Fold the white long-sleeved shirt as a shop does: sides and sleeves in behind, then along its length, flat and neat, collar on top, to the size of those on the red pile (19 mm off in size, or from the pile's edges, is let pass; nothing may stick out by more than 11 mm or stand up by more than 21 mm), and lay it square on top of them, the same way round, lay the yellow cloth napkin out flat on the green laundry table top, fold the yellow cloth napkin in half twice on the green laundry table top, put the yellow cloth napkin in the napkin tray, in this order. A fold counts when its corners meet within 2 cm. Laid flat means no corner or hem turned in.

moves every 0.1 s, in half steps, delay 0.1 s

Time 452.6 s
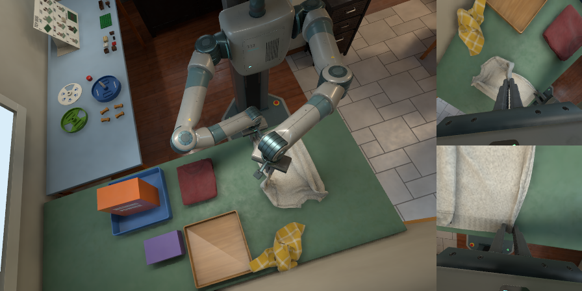C566 R497812383500600500404500470021e426717347 L511742317501600500410501544004e568687379

hold
R504502502500500500495
R504502502
R504504502498500502497
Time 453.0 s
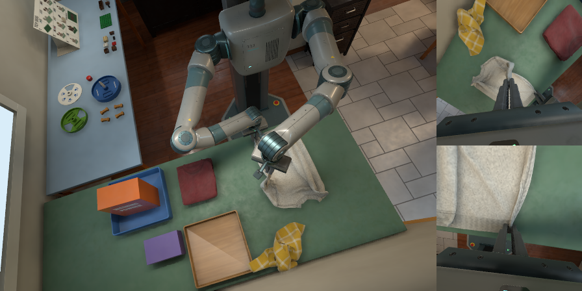C566 R498812383500600500404500470012e426718347 L511742317501600500410501544004e568687379

R504504504
R504502504498500500497
R504502504500500500500
R504504502
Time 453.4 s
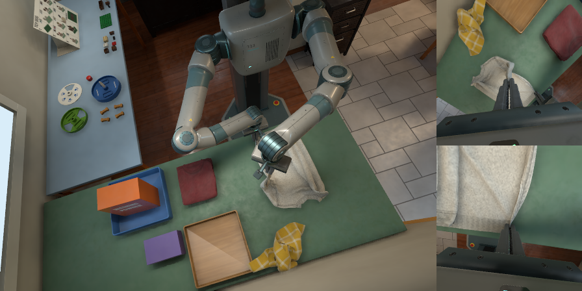C566 R498812383500600500404500470004e427718347 L511742317501600500410501544004e568687379

hold
R504502502
hold
R504502502
